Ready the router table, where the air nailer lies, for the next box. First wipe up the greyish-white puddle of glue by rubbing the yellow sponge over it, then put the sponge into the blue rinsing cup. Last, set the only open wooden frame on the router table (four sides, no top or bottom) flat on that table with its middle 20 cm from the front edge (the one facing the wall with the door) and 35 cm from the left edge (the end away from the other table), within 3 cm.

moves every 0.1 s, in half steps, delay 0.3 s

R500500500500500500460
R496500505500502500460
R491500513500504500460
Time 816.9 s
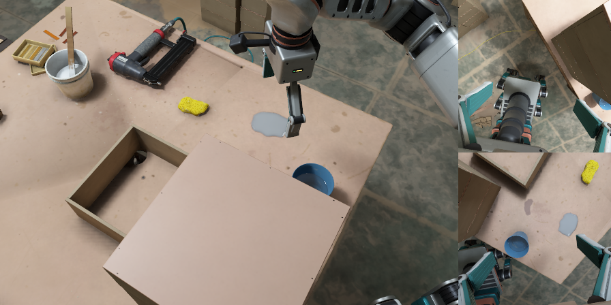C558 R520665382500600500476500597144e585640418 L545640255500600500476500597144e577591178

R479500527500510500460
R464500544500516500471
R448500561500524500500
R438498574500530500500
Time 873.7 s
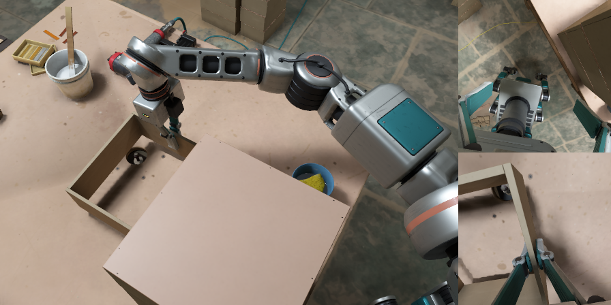C558 R462713392512599493552499586008e537662394 L542674254506600502476500597144e562620173

R542494563
R547492567
R552490571
R557492575
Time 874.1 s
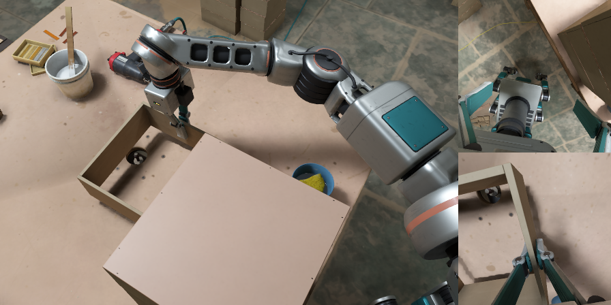C558 R468713400512599493552500586008e542662398 L542674254506600502476500597144e562620173

R560496578
R566498579e557520538
R569500577
R574498577
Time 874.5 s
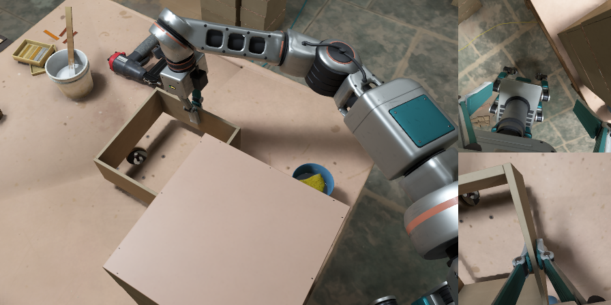C558 R476712411512599493552500586008e549662403 L542674254506600502476500597144e562620173

R580498575
R586498569
R588500565
R587498559
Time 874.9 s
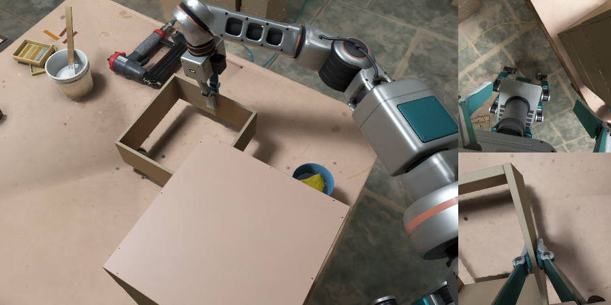C558 R487713423512599493552500586008e558665409 L542674254506600502476500597144e562620173

R583498554
R569496542
R551496529
R536494520
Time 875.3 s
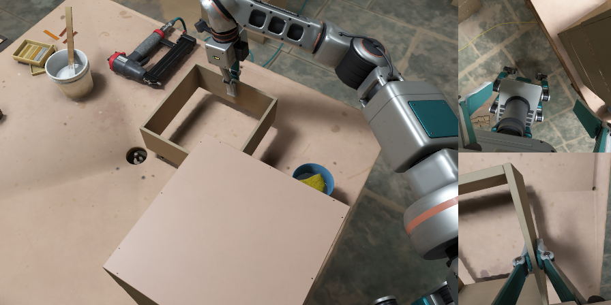C558 R498713433512599493551500586008e569670414 L542674254506600502476500597144e562620173

R528494515
R526494515
R531496519
R542500526
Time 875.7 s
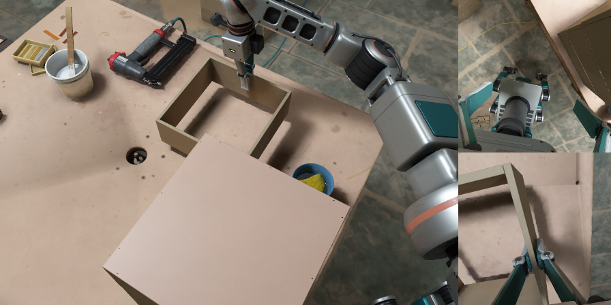C558 R508713439512599493552500586008e576674417 L542674254506600502476500597144e562620173

R553504535
R560504540
R559506538
R553512533
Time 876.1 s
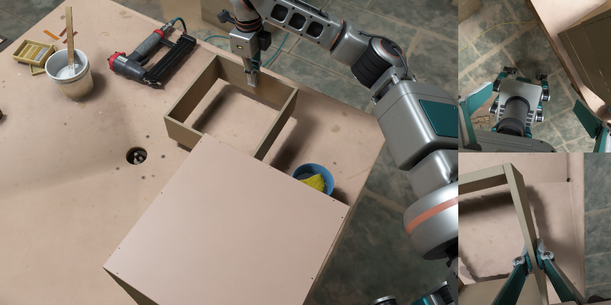C558 R513713442512599493552500586008e580674418 L542674254506600502476500597144e562620173

R545518524
R534524517e537508503
R526526512e530508503
R516520507e520502502
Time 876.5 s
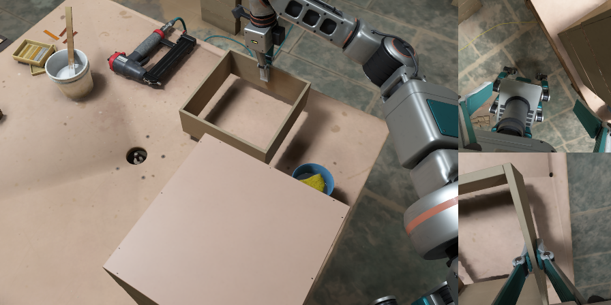C558 R522715448512599493552500586008e587675419 L543674254506600502476500597144e562620173

R512514504e513502501
Re506498501
hold
hold
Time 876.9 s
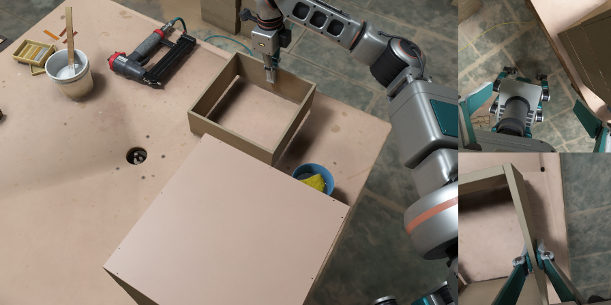C558 R526719450512599493552499585008e592676420 L542674254506600502476500597144e562620173

hold
hold
hold
R499498498
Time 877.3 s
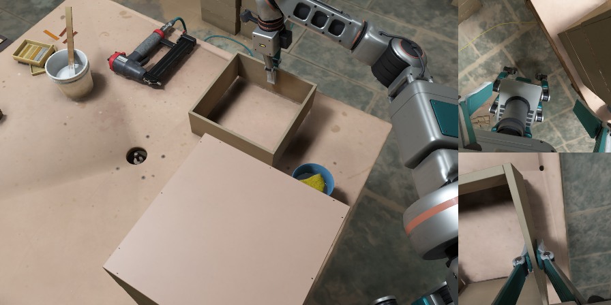C558 R527720450512599493552500585008e593676420 L542674254506600502476500597144e562620173

R499502498
R500506500
R500510500
R500512500495500503500
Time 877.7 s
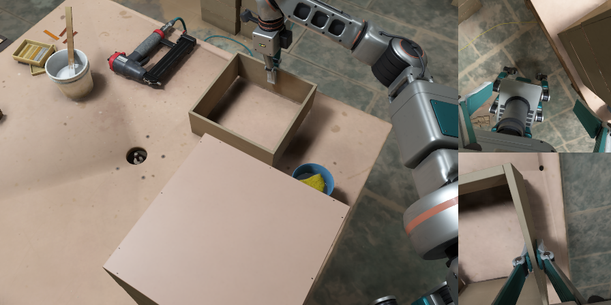C558 R527720450512599493552500585008e593676420 L542674254506600502476500597144e562620173

R500512500
R500512500
hold
hold
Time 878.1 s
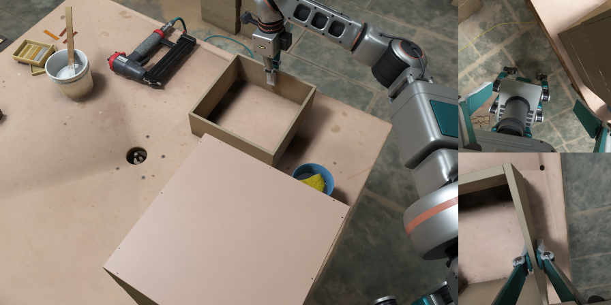C558 R527722450512599492552500585007e593677420 L543674254506600502476500597144e562620173

hold
hold
hold
R500496500497500502500
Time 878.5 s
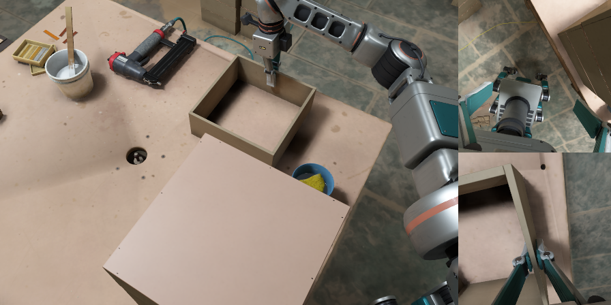C558 R527723450511599491552502585007e593677420 L543674254506600502476500597144e562620173

hold
hold
hold
R500500500
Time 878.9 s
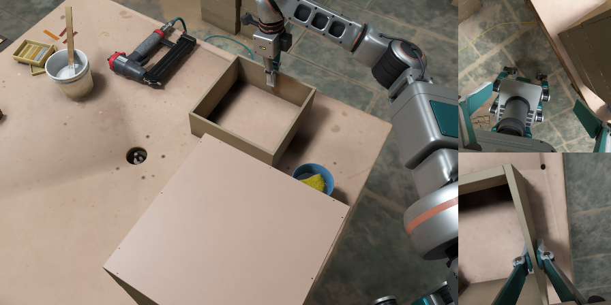C558 R527723450511599491552502585007e593678420 L543674254506600502476500597144e562620173

R500504500500500500532
hold
hold
hold
